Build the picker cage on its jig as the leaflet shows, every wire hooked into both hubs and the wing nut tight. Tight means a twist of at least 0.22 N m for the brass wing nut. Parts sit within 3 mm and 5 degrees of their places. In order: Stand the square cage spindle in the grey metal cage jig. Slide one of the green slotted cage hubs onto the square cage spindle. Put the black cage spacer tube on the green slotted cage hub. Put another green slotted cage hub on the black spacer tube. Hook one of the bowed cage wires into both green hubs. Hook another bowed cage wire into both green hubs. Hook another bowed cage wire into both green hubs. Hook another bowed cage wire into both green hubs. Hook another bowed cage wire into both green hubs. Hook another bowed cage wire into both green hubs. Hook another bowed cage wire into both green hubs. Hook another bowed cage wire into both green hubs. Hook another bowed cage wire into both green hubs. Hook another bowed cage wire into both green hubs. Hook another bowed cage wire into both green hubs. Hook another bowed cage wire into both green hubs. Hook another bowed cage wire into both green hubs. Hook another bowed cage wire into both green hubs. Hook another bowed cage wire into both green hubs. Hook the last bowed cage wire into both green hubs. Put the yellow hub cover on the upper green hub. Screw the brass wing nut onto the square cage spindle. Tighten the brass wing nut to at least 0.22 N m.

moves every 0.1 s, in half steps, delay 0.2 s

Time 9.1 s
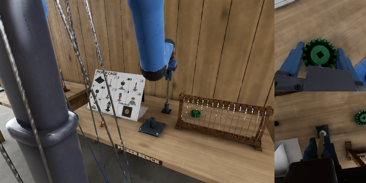C523 R549579482514595527590500456011e515536391 L393635461570567526534500406063e398542408

L501500498500500500490
L500498500500500500490
hold
hold
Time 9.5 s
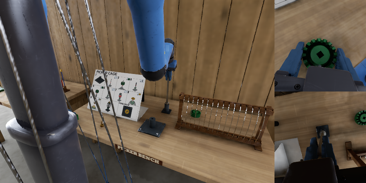C523 R549579482514595528590500456011e515536392 L393635461570567525534500406063e398542408

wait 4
R500490500 L499488502
R500482500 L498474506
R500478500 L499462508
R501476498 L500454511
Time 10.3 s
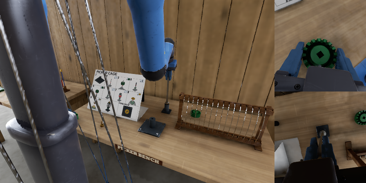C523 R549578482514595528590500456011e515536392 L393633462570567525534500406063e399542407

R501474498 L504444517
R501474498 L513438522501502498500
R503468499 L527440530501504498500
R502460501 L542444536500504500500
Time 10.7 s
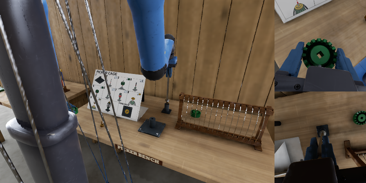C523 R549573482514595527590500456011e515536392 L393622465570567525534500406063e403543404

R500458500 L555446541500504500500
R498458499 L566450544501506498500
R498464499 L571456543
R500472500 L574458540501504498500
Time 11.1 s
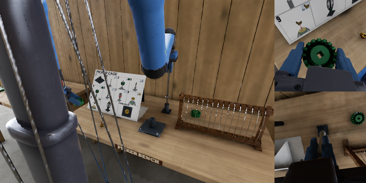C523 R550565482514595528590500455011e516535394 L404609473570568522531499405063e407543400

R500476500 L580460532501504498500
R498478499 L584462521
R493478491 L586466506
R487480478 L588472494
